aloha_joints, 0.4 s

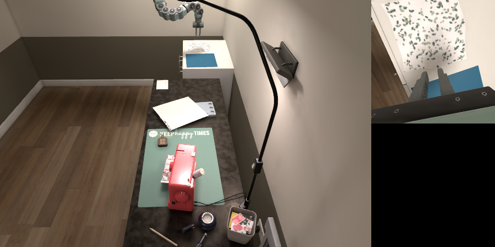R joints -9 5 30 28 68 -38 -53, 532 -23 158, 0 0 -100, 100 -9 0, 24. Torso joints 497. Base. Camera 391 -2584 1148, 0 76 -65, 100 -1 0
[-0.166, 0.081, 0.527, 0.496, 1.182, -0.664, -0.923, 0.21, 0.497, 0.000, 0.000, 0.000]

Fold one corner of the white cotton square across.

[-0.166, 0.081, 0.527, 0.496, 1.182, -0.664, -0.923, 0.21, 0.497, 0.004, 0.021, 0.000]
